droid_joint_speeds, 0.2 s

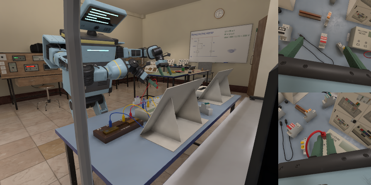R joints 84 -1 -82 91 32 -63 44, 488 201 196, 53 55 -65, 75 -65 6, 11. L joints 109 95 -92 127 73 -66 36, 415 447 244, 50 0 -87, 0 -100 0, 110. Torso joints 480. Base. Camera 1098 -587 390, -68 70 -24, 72 69 -1

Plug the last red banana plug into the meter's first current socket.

[-0.28, -0.22, -0.14, -0.42, -0.11, 0.07, 0.24, 1.00, -0.02, -0.01, -0.02, -0.01, -0.01, 0.01, 0.01, 0.00, 0.005, 0.000, 0.000, 0.00]
